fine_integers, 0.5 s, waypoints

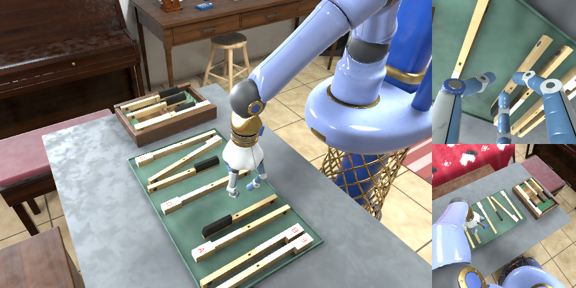R 551 97 81, 1 0 -100, 0 100 0, 30, tips 0 -23 147, 20 12 147, -20 11 146. Base. Camera 878 526 675, -39 -65 -65, -86 52 0
55139,9710,8103,-72,31282,-56,2971,0,-2302,14679,1962,1163,14678,-1961,1150,14624,0,0,0

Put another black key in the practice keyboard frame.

54817,13817,5402,-72,31358,12,3001,0,-2300,14683,1957,1151,14683,-1978,1150,14576,-2,-5,1
